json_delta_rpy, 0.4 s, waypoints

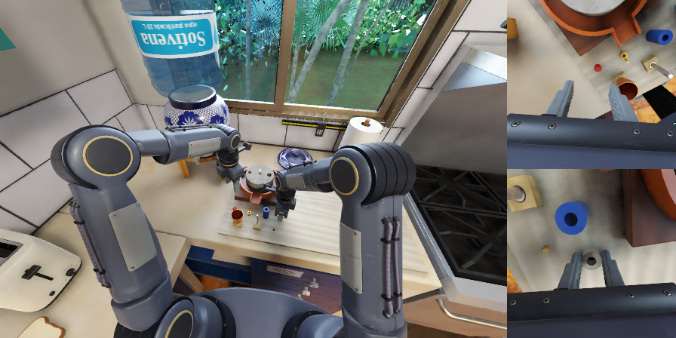R 456 -59 32, -1 0 -100, 99 -15 -1, 27. L 490 145 160, 0 0 -100, -69 -73 0, 49. Base. Camera 54 10 695, 70 8 -71, 12 -99 0

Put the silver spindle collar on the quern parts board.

{"right": {"position": {"x": 0.0, "y": 0.0, "z": -6.0}, "rotation": {"roll": -0.3, "pitch": -0.4, "yaw": 0.0}, "grip": 0.19}, "left": {"rotation": {"roll": 0.0, "pitch": 0.0, "yaw": 0.4}}, "base": {"forward": -0.2, "left": -0.5, "turn_left": 0.0}}
